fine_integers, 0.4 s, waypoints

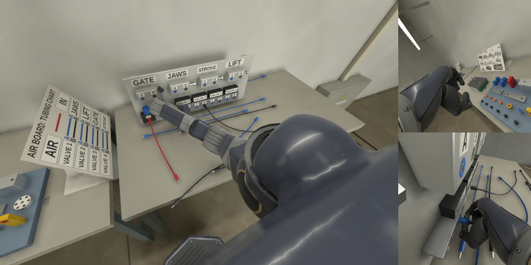R 641 -412 898, 45 -18 -87, -38 -92 0, 1, tips 15 35 105, 19 57 107, 6 45 63, -10 43 56, -22 42 51. L 479 415 1204, 48 32 -82, -67 -47 -57, 9, tips 18 -30 106, 18 -64 108, 7 -43 75, -10 -40 66, -22 -39 60. Base. Head -42 50. Camera 87 -49 1513, 48 -43 -76, -67 -74 0
64141,-41221,89790,28959,-5740,7494,129,1540,3497,10493,1851,5737,10708,639,4516,6258,-1047,4296,5618,-2187,4232,5099,47904,41541,120413,-22817,11951,-3839,906,1769,-2977,10635,1756,-6444,10775,655,-4322,7476,-977,-3989,6602,-2155,-3928,5990,0,0,0,-7317,8717

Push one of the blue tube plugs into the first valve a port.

64206,-41376,89905,28965,-5650,7571,0,2036,5488,9326,2247,3815,9344,640,4516,6174,-1046,4338,5524,-2170,4208,5022,48025,41381,120419,-22794,11961,-3854,977,1772,-2972,10628,1753,-6450,10770,646,-4324,7397,-1063,-4005,6585,-2113,-3850,5919,31,6,2,-7300,8719
